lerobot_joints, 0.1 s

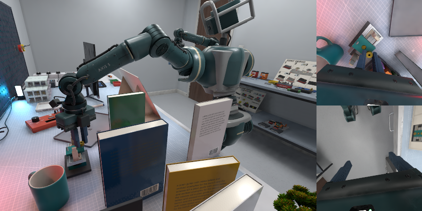R joints 109 11 -83 87 -71 101 -101, 416 15 289, 0 0 -100, 0 100 0, 110. L joints 51 127 -109 64 139 -61 128, -59 757 94, 0 0 -100, 49 -87 0, 18. Torso joints 304. Base. Camera -589 766 432, 79 -48 -38, -50 -86 5
{"right_j1.pos": 109.4, "right_j2.pos": 10.9, "right_j3.pos": -83.3, "right_j4.pos": 86.6, "right_j5.pos": -71.3, "right_j6.pos": 101.1, "right_j7.pos": -101.4, "right_grip.pos": 100, "left_j1.pos": 50.7, "left_j2.pos": 127.2, "left_j3.pos": -108.8, "left_j4.pos": 63.7, "left_j5.pos": 139.5, "left_j6.pos": -61.0, "left_j7.pos": 128.0, "left_grip.pos": 17, "t1.pos": 303.7, "forward.pos": 0.0, "left.pos": 0.0, "turn_left.pos": 0.0}

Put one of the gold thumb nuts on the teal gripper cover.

{"right_j1.pos": 109.4, "right_j2.pos": 10.9, "right_j3.pos": -83.3, "right_j4.pos": 86.6, "right_j5.pos": -71.3, "right_j6.pos": 101.1, "right_j7.pos": -101.4, "right_grip.pos": 100, "left_j1.pos": 51.3, "left_j2.pos": 126.7, "left_j3.pos": -109.6, "left_j4.pos": 63.4, "left_j5.pos": 139.5, "left_j6.pos": -60.6, "left_j7.pos": 127.9, "left_grip.pos": 0, "t1.pos": 303.8, "forward.pos": -0.1, "left.pos": -0.1, "turn_left.pos": 0.0}
